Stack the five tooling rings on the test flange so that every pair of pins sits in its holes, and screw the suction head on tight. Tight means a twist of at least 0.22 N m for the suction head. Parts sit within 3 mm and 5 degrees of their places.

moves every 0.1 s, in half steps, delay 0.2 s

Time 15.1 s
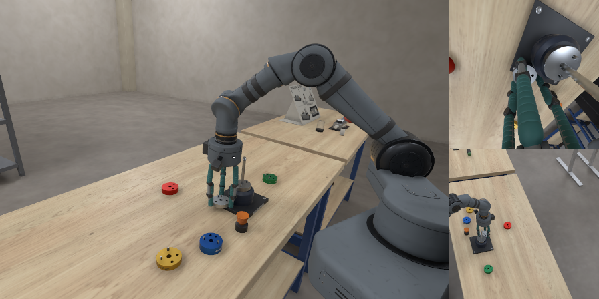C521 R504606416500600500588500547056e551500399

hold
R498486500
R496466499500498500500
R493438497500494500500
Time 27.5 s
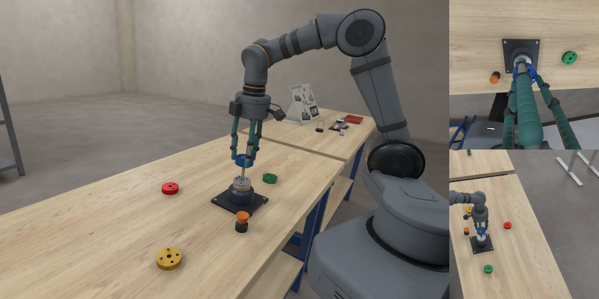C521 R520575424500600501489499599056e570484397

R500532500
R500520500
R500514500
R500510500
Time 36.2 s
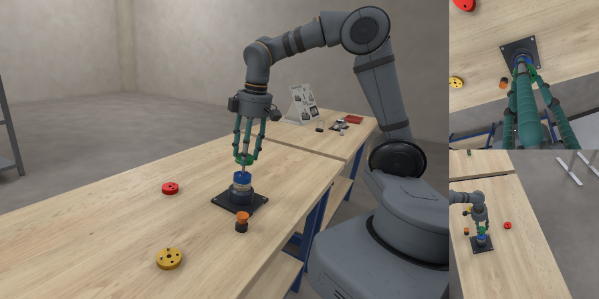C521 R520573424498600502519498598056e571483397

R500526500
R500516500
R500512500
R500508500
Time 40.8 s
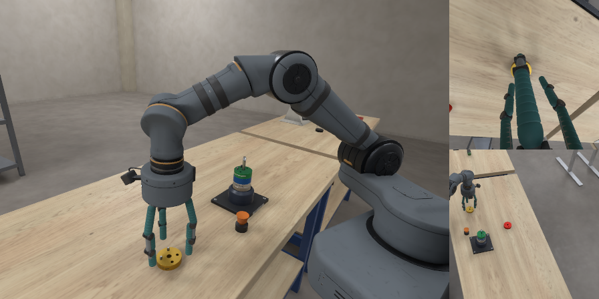C521 R475601356500600500546500411076e529505368

R498540513500502500500
R499526504500502500471
R500512500500500502500
hold
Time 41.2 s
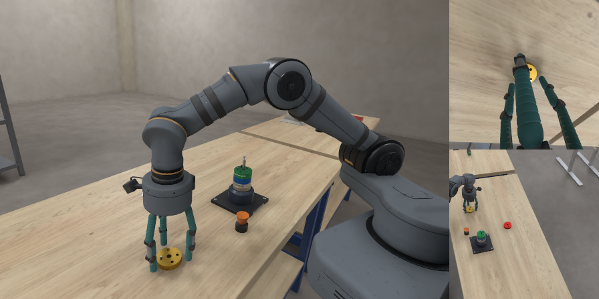C521 R475608359501600500545500411076e527509369

hold
R500500500
hold
hold
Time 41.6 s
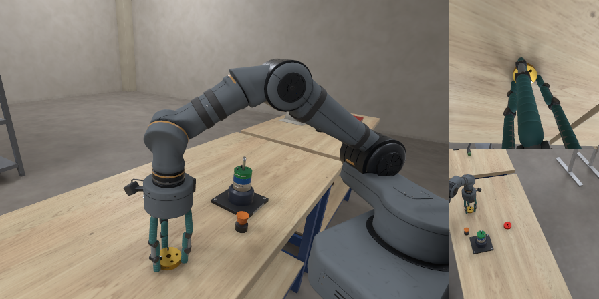C521 R475609359500600500545500411056e528509369

hold
hold
hold
R500484500
R500464502500498500500
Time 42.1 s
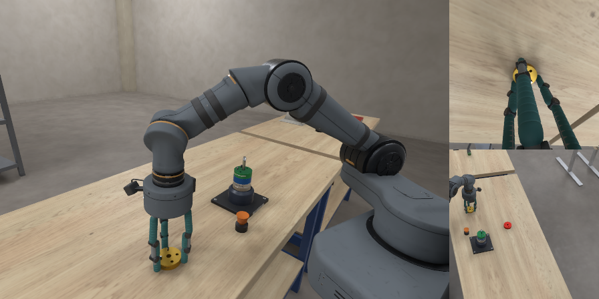C521 R475609358500600500545500411056e528509369

R505434507500486500500
R513412518500468500500
R529410540502442498500
R543420561502418498500
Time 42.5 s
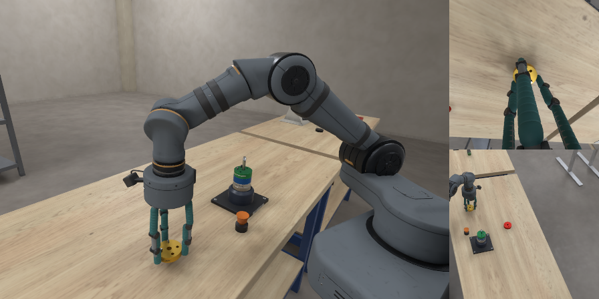C521 R476598360499600500552500415056e532502371

R552434576502404498500
R557444583502398498500
R560448585502398498500
R560448585502398498500
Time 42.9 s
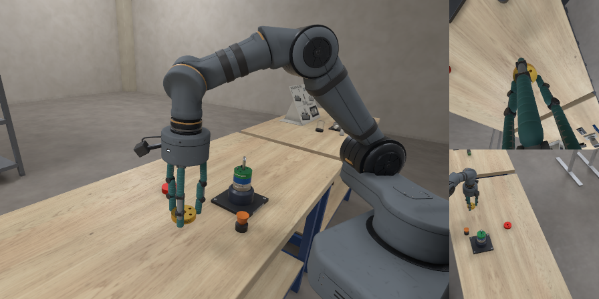C521 R485582373499600500592501462056e544491379

R560450585502396498500
R560450587502396498500
R562452589502398498500
R562458589504398497500
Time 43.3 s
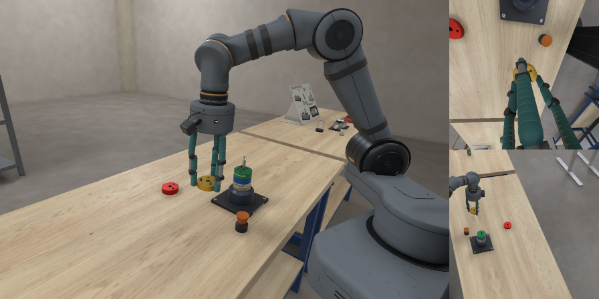C521 R498571391499600500592501538056e557484386

R564470590504396497500
R565484592502398498500
R558500585502408498500
R549510573502422498500
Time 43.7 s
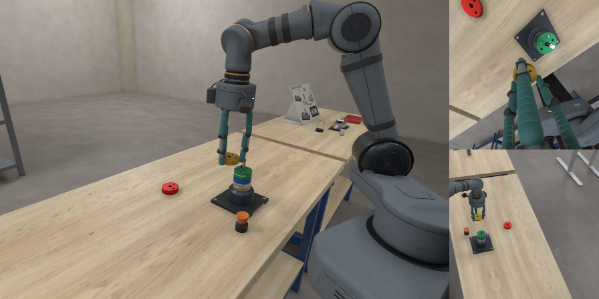C521 R511563411499600500539500592056e568481392

R532518545502444498500
R514522522502466500500
R503520508502484500500
R500516502
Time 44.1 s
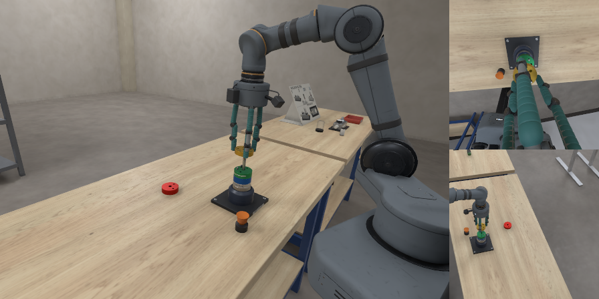C521 R520566424500600499489501599056e571482396

R500510500
hold
hold
hold
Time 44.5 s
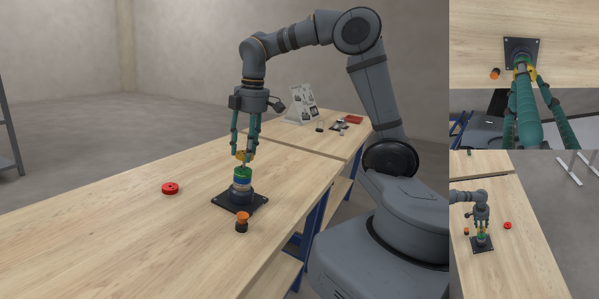C521 R520569424500600500485500599056e571482396

R502504498505500503500
R503510495507500507500
R503512495505500505500
R502512498
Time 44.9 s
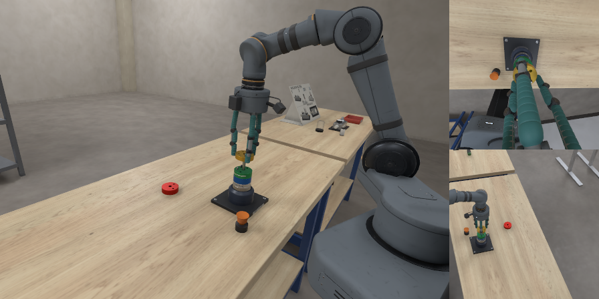C521 R520569424498600502485497599056e573481395

R502510498
hold
hold
hold
